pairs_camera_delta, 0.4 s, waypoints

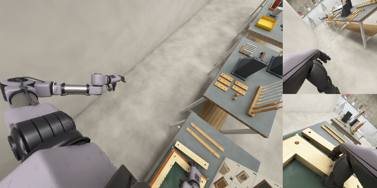R 369 595 752, 1 41 91, 67 -68 30, 60, tips 14 10 124, 24 85 126, 5 85 126, -14 84 122, -35 80 109. L -188 -74 790, 0 40 92, -67 68 -30, 96, tips 15 12 123, 26 -105 124, 5 -106 125, -16 -106 122, -40 -102 103. Base. Camera 954, 0 -40 -92

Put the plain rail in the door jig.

R: position x=+0 y=-3 z=-7 grip=+2 thumb thumb_x=+1 thumb_y=-2 thumb_z=+0 index index_x=+0 index_y=+0 index_z=+0 middle middle_x=+0 middle_y=+0 middle_z=+0 ring ring_x=+0 ring_y=+1 ring_z=+0 little little_x=-1 little_y=+5 little_z=+0 | base forward=+0 left=+0 turn_left=+0.0
